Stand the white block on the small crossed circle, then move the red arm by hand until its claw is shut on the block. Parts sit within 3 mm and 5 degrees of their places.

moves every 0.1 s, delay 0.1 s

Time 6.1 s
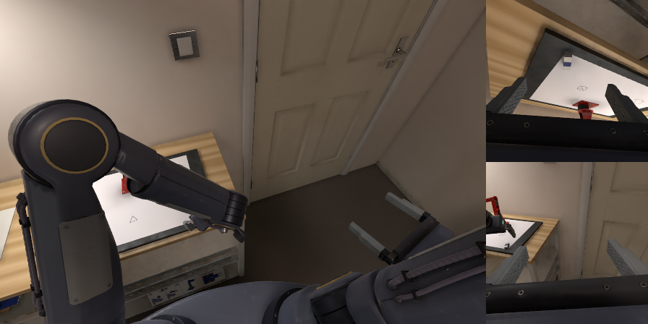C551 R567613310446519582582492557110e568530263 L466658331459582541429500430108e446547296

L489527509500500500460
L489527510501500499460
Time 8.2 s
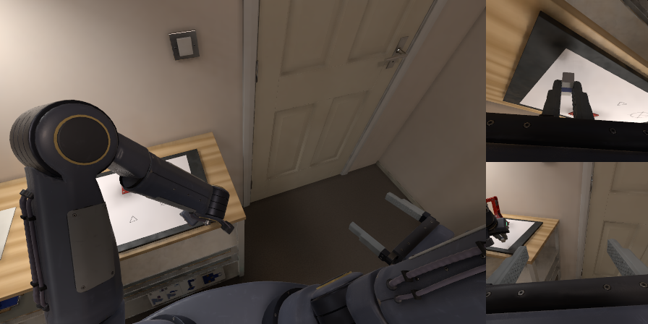C551 R567613310446519582582492557110e568530263 L456663338466586538438510422014e436547296

L488484503503483479500
L489488503502483478500
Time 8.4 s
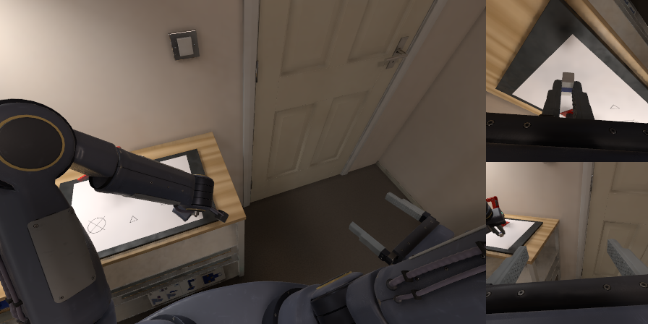C551 R567613310446519582582492557110e568530263 L454659339475590537450521416014e429544290

L489491503502483478500
L488492504503483478500
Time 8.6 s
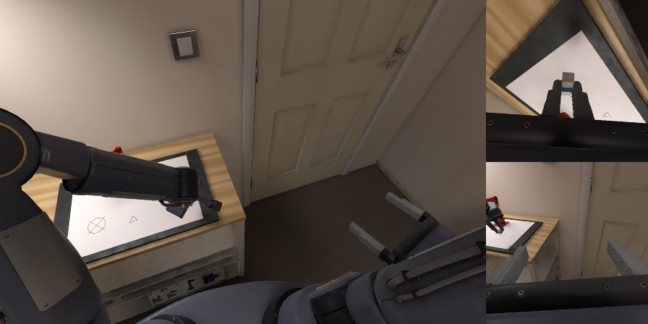C551 R567613310445519582582492557110e568530263 L451657340486592535465529411014e422543286

L487493504503483478500
L487495504503483478500
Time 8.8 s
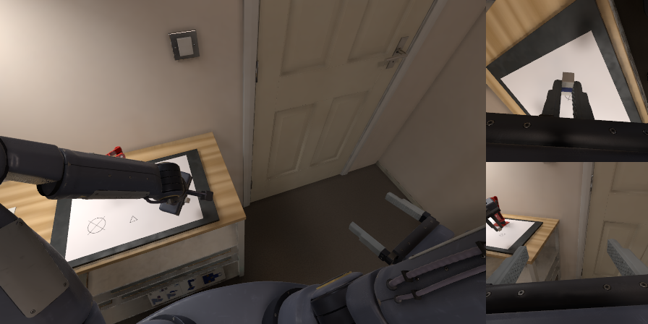C551 R567613310445519582582492557110e568530263 L449656341496593536482535408014e417542281

L487496504503482478500
L487497505503482479500
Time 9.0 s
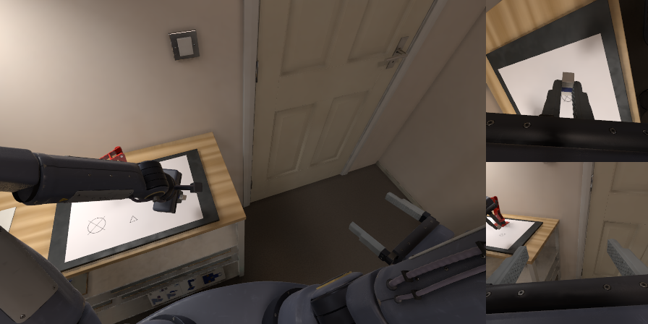C551 R567613310446519582582492557110e568530263 L446655342506592539501539408014e412542278

L487498505503483479500
L487499505503483478500
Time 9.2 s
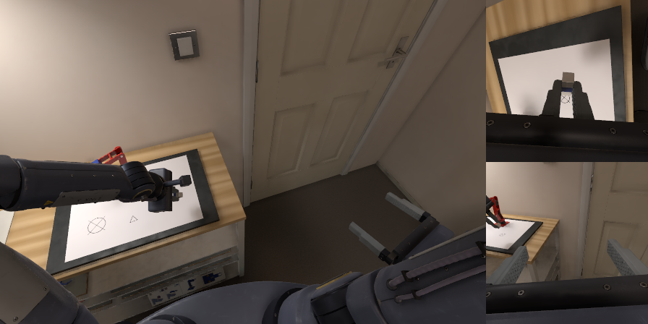C551 R567613310446519582582492557110e568530263 L443655343515590542519539410014e407543275

L486500505503483478500
L487501505503483479500
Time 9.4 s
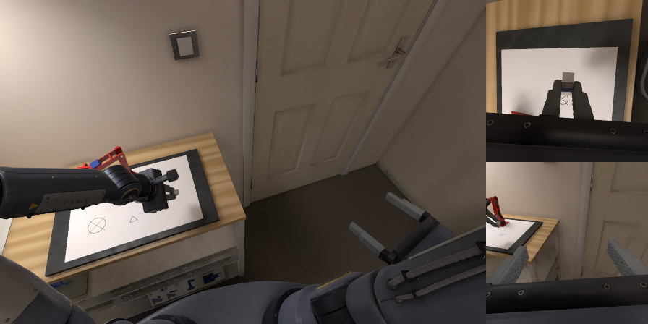C551 R567613310446519582582492557110e568530263 L440655344524585546537536414014e401546272

L487502505503483479500
L487504505503483478500
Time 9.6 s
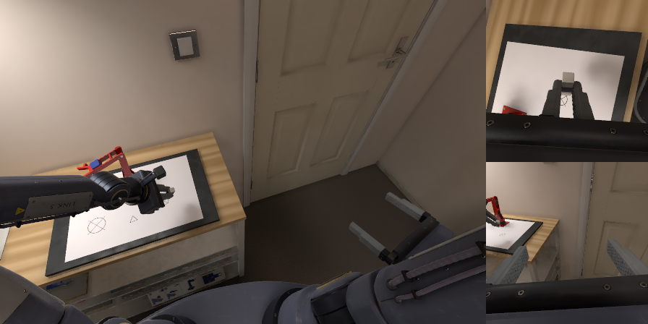C551 R567613310446519582582492557110e568530263 L438655346530580552552531421014e394550270

L487505505503483478500
L488506505503483478500
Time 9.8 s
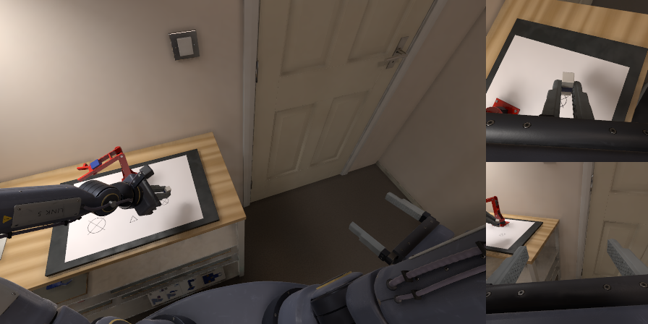C551 R567613310446519582582492557110e569530263 L435656347536573557567523429014e385557267

L487509505503483479500
L486516506503484480500
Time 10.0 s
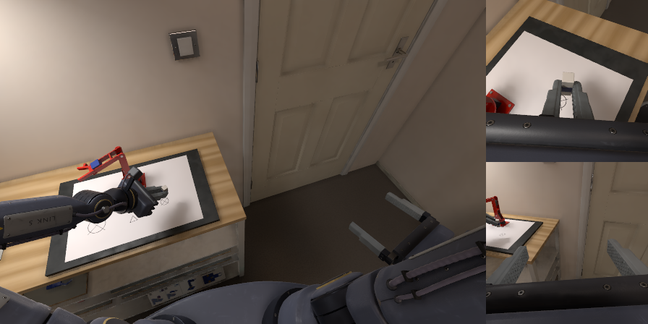C551 R567613310446519582582492557110e569530263 L432658348540566564578513439014e378564265

L486523506503486483500
L489526503502491489500e478542498
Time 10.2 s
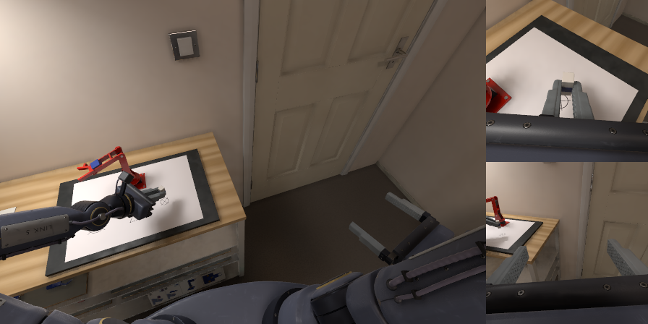C551 R567613310446519582582492557110e569530263 L429663350541559570585503448014e372574264

L495522500e488528502
L499512500
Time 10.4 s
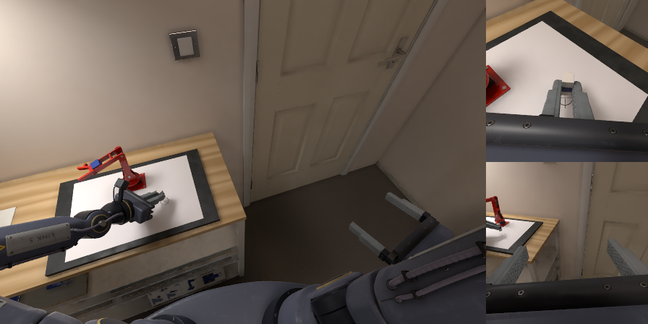C551 R567613310446519582582491557110e569531263 L428668350541557571587500450014e369581264

L500504500
hold
